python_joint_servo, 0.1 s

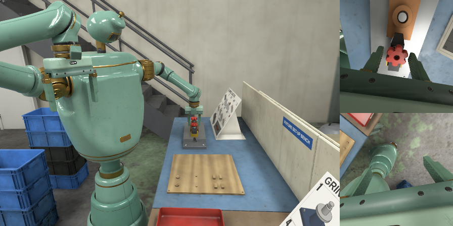R joints 141 65 -106 122 -105 129 -168, 329 -292 451, 0 0 -100, 0 -100 0, 110. L joints 97 124 -125 114 94 -72 136, 137 563 95, -1 0 -100, 86 51 -1, 54. Torso joints 403. Base. Camera 925 -584 588, -63 73 -28, 76 64 -4
right.servo_j([2.463, 1.141, -1.842, 2.138, -1.841, 2.247, -2.937])
right.gripper.move(0.110)
left.servo_j([1.687, 2.164, -2.176, 1.996, 1.640, -1.263, 2.367])
left.gripper.move(0.054)
torso.move(0.403)
base.move(0.000, 0.000, 0.000)

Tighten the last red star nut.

right.servo_j([2.450, 1.144, -1.846, 2.143, -1.843, 2.234, -2.929])
left.servo_j([1.704, 2.158, -2.198, 1.987, 1.631, -1.261, 2.364])
torso.move(0.406)
